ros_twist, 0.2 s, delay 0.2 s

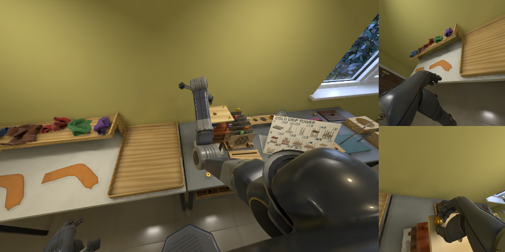R 624 -371 385, 0 1 -100, 62 -78 0, 13, tips 13 32 124, 25 63 125, 6 58 124, -9 40 59, -21 40 54. L 297 296 254, 13 4 -99, -95 -28 -13, 96, tips 15 12 123, 21 -106 124, 4 -106 125, -13 -107 122, -28 -104 102. Base. Head -26 46. Camera 105 -36 861, 63 -30 -72, -44 -90 0

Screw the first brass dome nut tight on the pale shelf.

right_twist: {linear: {x: -0.002, y: 0.002, z: 0.000}, angular: {x: 0.04, y: 0.01, z: -1.70}}
right_gripper: {position: 0.000}
right_thumb: {thumb_x: 0.000, thumb_y: -0.014, thumb_z: 0.001}
right_index: {index_x: -0.004, index_y: 0.009, index_z: 0.000}
right_middle: {middle_x: 0.000, middle_y: 0.010, middle_z: 0.001}
right_ring: {ring_x: -0.005, ring_y: 0.004, ring_z: -0.002}
right_little: {little_x: 0.000, little_y: 0.000, little_z: 0.000}
left_twist: {linear: {x: 0.000, y: 0.002, z: -0.001}, angular: {x: 0.00, y: 0.00, z: 0.00}}
left_gripper: {position: 0.096}
left_thumb: {thumb_x: 0.000, thumb_y: 0.000, thumb_z: 0.000}
left_index: {index_x: 0.000, index_y: 0.000, index_z: 0.000}
left_middle: {middle_x: 0.000, middle_y: 0.000, middle_z: 0.000}
left_ring: {ring_x: 0.000, ring_y: 0.000, ring_z: 0.000}
left_little: {little_x: 0.000, little_y: 0.000, little_z: 0.000}
cmd_vel: {linear: {x: 0.000, y: 0.000}, angular: {z: 0.00}}
head: {pan: 0.00, tilt: 0.00}
